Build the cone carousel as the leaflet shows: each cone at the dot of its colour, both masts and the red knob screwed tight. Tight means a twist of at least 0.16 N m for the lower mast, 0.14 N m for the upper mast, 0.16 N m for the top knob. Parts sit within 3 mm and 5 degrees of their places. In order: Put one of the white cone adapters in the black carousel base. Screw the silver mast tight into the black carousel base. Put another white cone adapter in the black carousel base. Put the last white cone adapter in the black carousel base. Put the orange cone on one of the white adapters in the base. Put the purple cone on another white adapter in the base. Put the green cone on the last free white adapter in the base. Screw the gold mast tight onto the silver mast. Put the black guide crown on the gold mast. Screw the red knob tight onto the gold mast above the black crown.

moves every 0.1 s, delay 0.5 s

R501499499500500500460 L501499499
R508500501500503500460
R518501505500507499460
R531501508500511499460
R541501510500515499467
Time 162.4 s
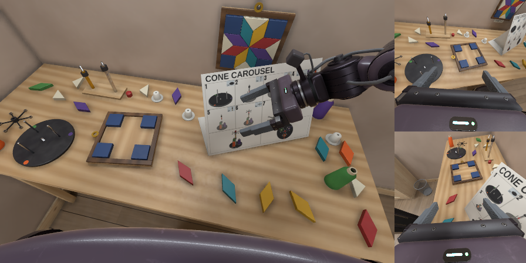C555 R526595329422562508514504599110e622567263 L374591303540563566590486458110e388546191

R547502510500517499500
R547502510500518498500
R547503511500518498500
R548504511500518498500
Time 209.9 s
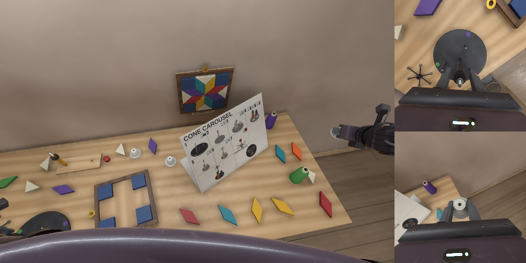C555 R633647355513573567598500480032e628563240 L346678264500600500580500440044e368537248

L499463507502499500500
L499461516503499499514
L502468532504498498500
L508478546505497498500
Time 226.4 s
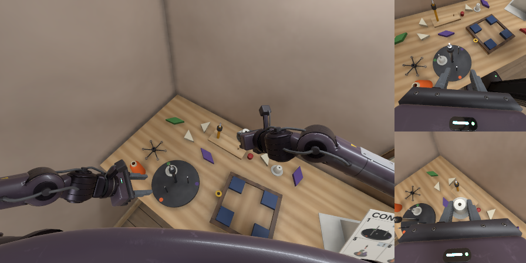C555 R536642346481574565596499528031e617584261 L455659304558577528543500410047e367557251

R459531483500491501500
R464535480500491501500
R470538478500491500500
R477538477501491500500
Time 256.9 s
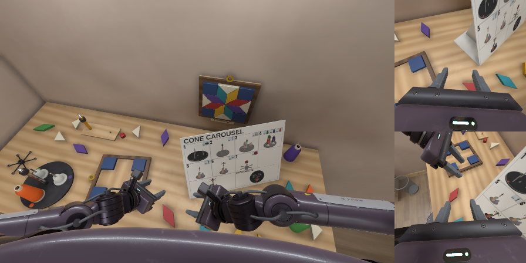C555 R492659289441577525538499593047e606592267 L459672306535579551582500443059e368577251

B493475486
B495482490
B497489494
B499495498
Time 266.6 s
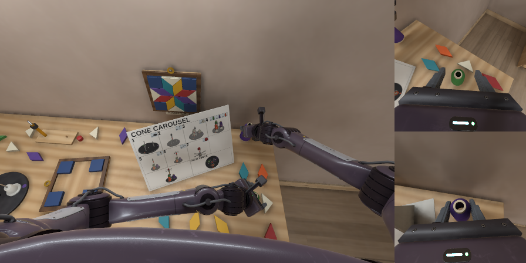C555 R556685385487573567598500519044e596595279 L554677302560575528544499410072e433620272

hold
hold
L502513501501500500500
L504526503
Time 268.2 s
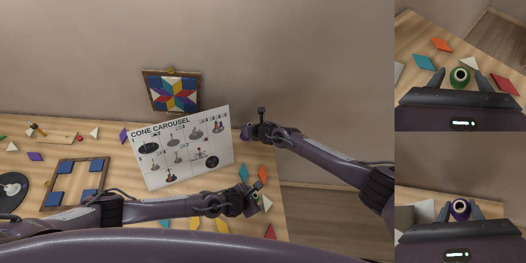C555 R556685385487573567598500519044e596595279 L556694304560575529544500410072e440621272

L499499499500500499490
L498498499500500500490
L499491498501500500490
L499483498e496500499
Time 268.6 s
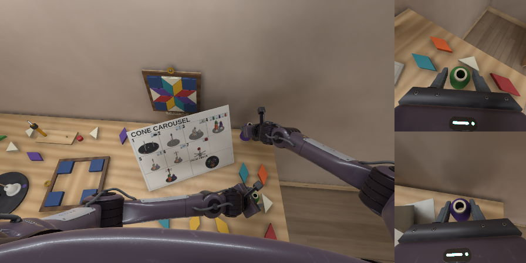C555 R556685385487573567598500519044e596595279 L556694304559575529544500410052e440621272

L499477499500500500500e494500500
L498476500
L498484500
hold
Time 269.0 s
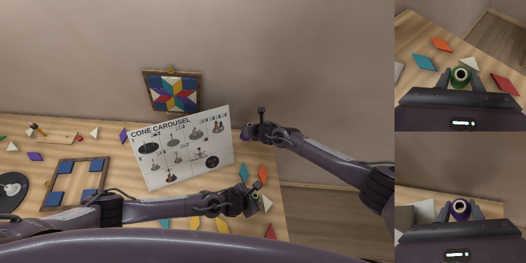C555 R556685385487573567598500519044e596595279 L556694304560575529544500410045e439621272

hold
L500499499
hold
hold
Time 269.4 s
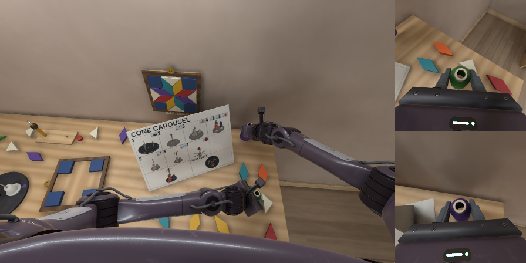C555 R556685385487573567598500519044e596595279 L556685304560575529544500410045e437621273

R498487499500499500500 L494491506500497500500
R497473499500497500500 L487482514500495500500
R496459498500496500500 L478474520500493500500
R494451496500494500500 L469470523500491500500
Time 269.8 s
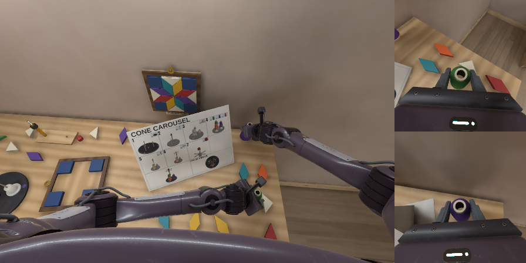C555 R556685385487573567598500519044e596595279 L556684304560575529544500410045e436621273

R493446496500494500500 L462470523500490500500e471496497
R492447495500494500500 L458473521500490500500e470495494
R490447492500494500500 L455476518500490500500e468493493
R489446490500494500500 L453478517501490500500e467492492
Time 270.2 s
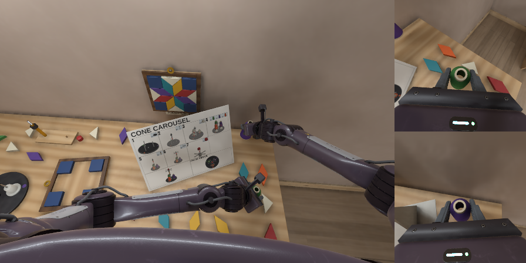C555 R556679385486573567598500521044e598593278 L553680307558575531547500412045e434620273

R487447489500494500500 L452481515500490500500
R485448488500493500500 L451482514500490500500
R483450485500493500500 L450484511500490500500
R481452482500494500500 L449487510500490500500
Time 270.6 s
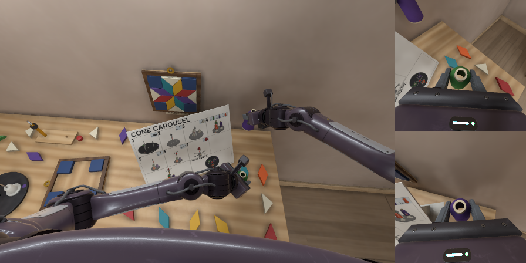C555 R554660384481573566596500528044e607584276 L540669316554575538558500418045e421618272

R477454480500494500500 L448489509500490500500
R474455480499494500500 L448489508500490500500e469479484
R470459477499494500500 L448491506500490500500e469476483
R467465474500494500500 L448493503500490500500e469472485
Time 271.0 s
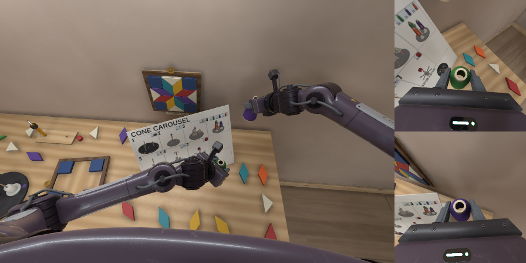C555 R548634379474572564592500538044e612576274 L517659324547575547571500429045e406613268

R466472472500494500500 L448493502501490500500
R466478471500494500500 L448493501501490500500
R471485474500495500500 L448495499500490500500
R478492480500497500500 L448498497500490500500
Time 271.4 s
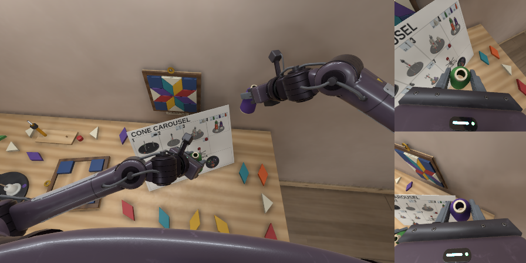C555 R540614371468572561589500546044e614570275 L495654328539575553581499441045e391605261

R488497489 L448501494500490500500
L450504490500490500500
R501499499 L454507486500491501500
L458510483500491501500
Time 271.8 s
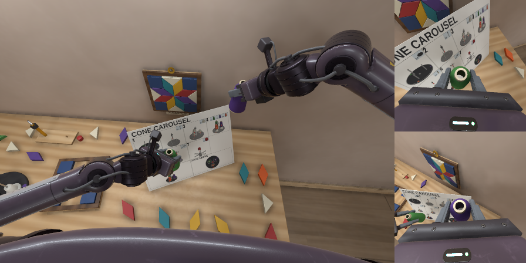C555 R526602359463573558584500554044e612566279 L472651329531575559589499454045e378590254

L468511483500493500500
L477510485501495500500
L488505490501497501500
hold
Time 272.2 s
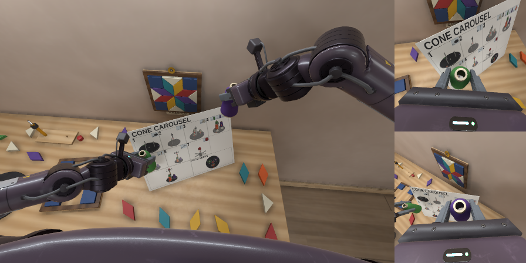C555 R519600354462573557583499556044e611566282 L452651328524575562594499466045e369568250

hold
L501500499
hold
hold
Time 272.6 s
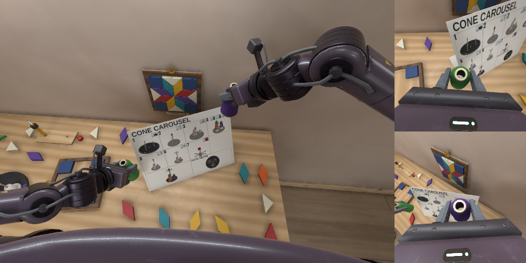C555 R520600354462573557583500556044e611566282 L434656320516575565598499478045e367556250

L502499498
R501499497 L503499498
hold
hold
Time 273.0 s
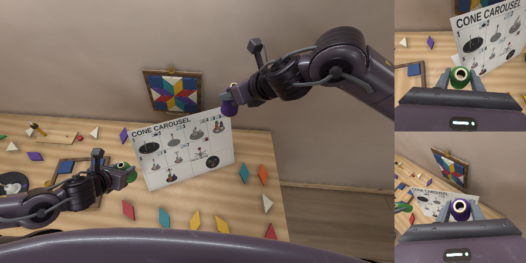C555 R520600354462573557583500556044e611566282 L433656320514575565598500479045e367556250

R501499499
hold
B500501501
B501505503
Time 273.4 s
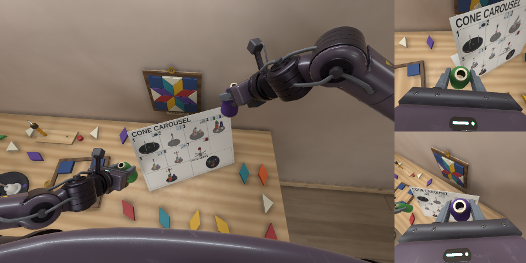C555 R520600354462573557583500556044e611566282 L434657320514575565598500479045e368556250

B503511506
B505518509
B506524512
R496499500 B508529515
L497500499500500499500 B509533518
B510538521
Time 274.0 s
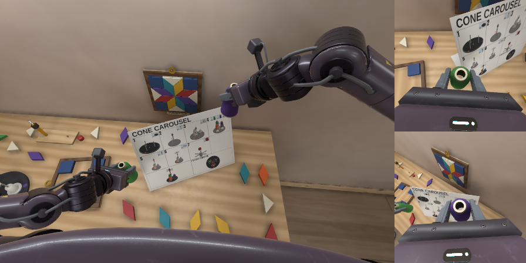C555 R519600354462573557583500556044e610566282 L434656320514575565598500479045e367556250

B510543523
B511547526
B512551528
B513554529
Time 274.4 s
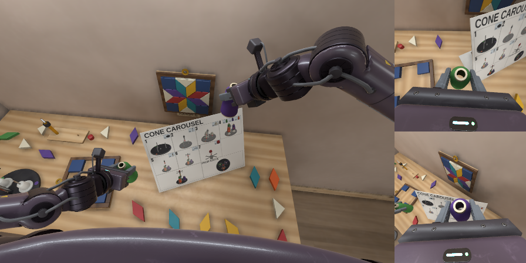C555 R519600354461573557583500556044e610566282 L433657320514575565598500479045e367556250

B514557530
B515560532
B515561533
B515562534
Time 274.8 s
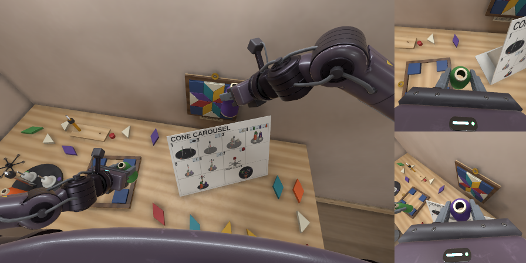C555 R519600354461573557583500556044e610566282 L433656320515575565598499479045e367556250

B514562534
B514562534
B515562533
B515561532
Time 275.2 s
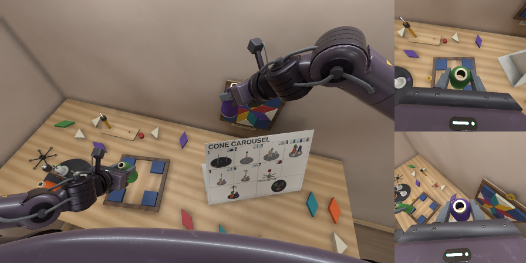C555 R520600354462573557583500556044e610566282 L434657319515575565598499479045e367556250

B514559531
B514556531
B513553529
B512551527
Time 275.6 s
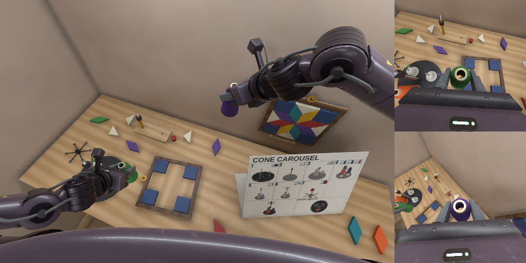C555 R520600354462573557583500556044e611566281 L434657319515575565598499479045e368556250

B511547525
B511542523
B510537521
B508533518
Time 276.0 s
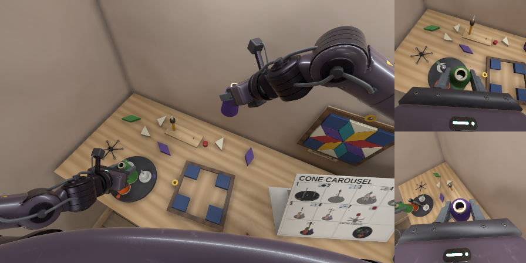C555 R520600354462573557583499556044e611566281 L434657319515575565598499479045e368556250

B507528515
B506522512
B504516509
B502510506
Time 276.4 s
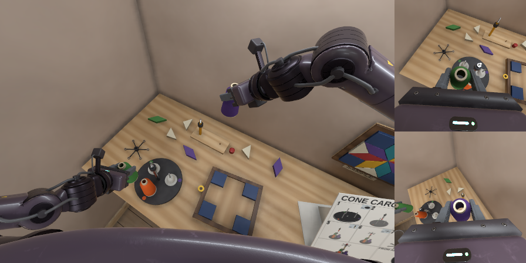C555 R520600354462573557583499556044e612566281 L434657319515575565598499479045e369556250

B501505502
hold
hold
hold
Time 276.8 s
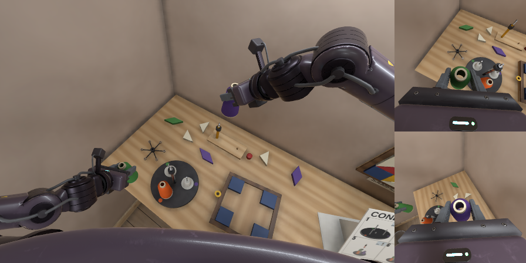C555 R520600354462573557583499556044e612566281 L435657319515575565598499479045e369556250

hold
hold
hold
hold
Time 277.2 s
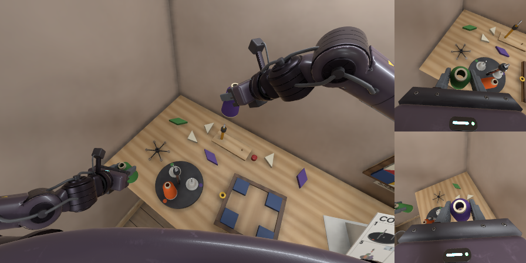C555 R520600354462573557583500556044e612566281 L434657319515575565598499479045e368556250

hold
R492500490500498500500
R481502480500497501500
R470508472500495500500
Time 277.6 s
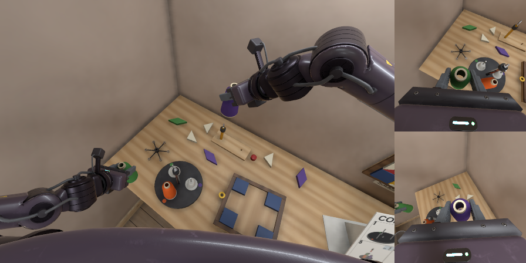C555 R520600354462573557583500556044e611566282 L434657320515575565598499479045e367556250

R464515468500494500500
R465524468500494500500
R469532470500494500500
R474537473500494501500
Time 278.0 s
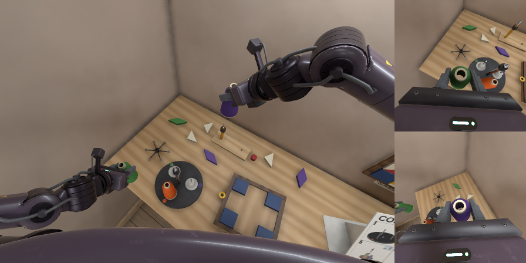C555 R518600353461573557582500557044e610566282 L434657320515575565598499479045e367556250

R478540476500493501500
R482544479500493500500
R485547481500494500500
R489550484500494501500
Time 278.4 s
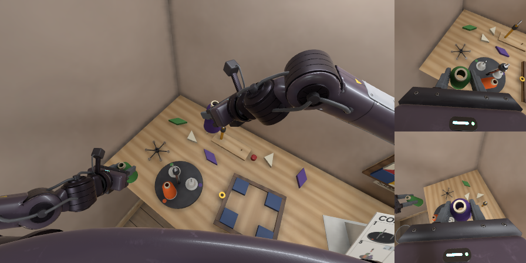C555 R504607340457573553577500563044e606570286 L434657320515575565598499479045e368556250

R492551487500494501500
R494552490501494500500e499515489
R496552493501494500500e496513493
R498548495500494501500
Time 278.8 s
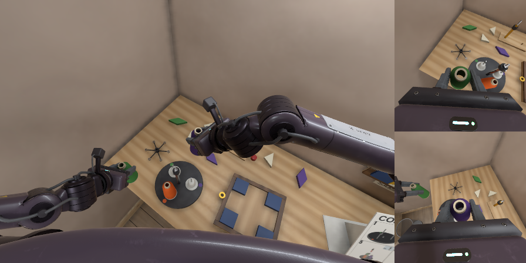C555 R494622331452573549572500570044e602581284 L434657320515575565598499479045e368556250

R499543496500495501500
R501533498501496500500
R501523499
R501511499500499500500
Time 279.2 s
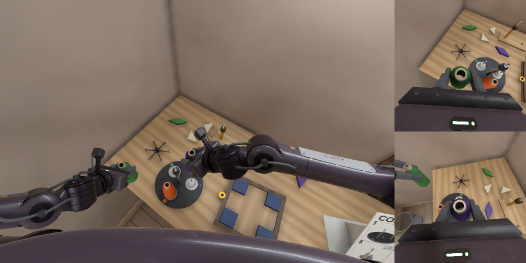C555 R489648324447573544564500577044e602590279 L434657320515575565598499479045e368556250

hold
hold
hold
hold
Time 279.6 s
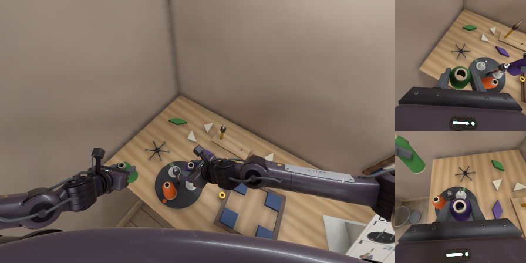C555 R488665323444573540559500581044e599595276 L434657320515575565598499479045e368556250

R501499500
R502499500
hold
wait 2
R499500499
